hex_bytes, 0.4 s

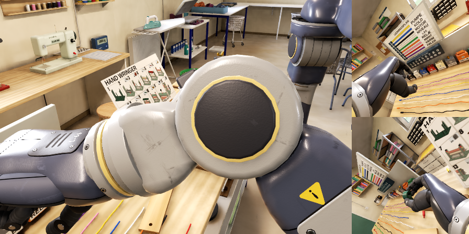R -85 436 730, -40 0 -92, -92 1 40, 15, tips 15 31 124, 23 64 126, 5 59 125, -10 43 56, -22 41 51. L -146 214 195, -42 91 7, 89 43 -15, 21, tips 15 -22 124, 15 -72 125, 7 -44 74, -10 -41 65, -22 -39 59. Base. Camera 600, 0 47 88, 100 0 0

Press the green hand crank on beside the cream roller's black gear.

9E093B84D800800800FE9800800800800800800800800800800800800800800800800800800800800800C7E800800800800800800800800800800800800800800800800800800
